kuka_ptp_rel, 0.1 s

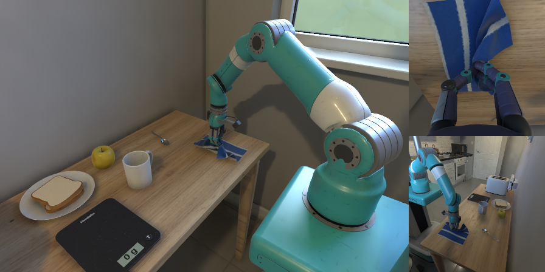R joints 21 55 82 -13 50 -125, 492 -167 38, 0 0 -100, -2 100 0, 0, tips 0 -6 122, 10 3 123, -10 3 124. Torso joints 532. Camera 58 492 564, 51 -67 -54, -80 -60 0

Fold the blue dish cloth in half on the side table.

PTP_REL {A1 0.93, A2 0.90, A3 -1.45, A4 -0.20, A5 0.65, A6 -1.11}
GRIP(0.1)
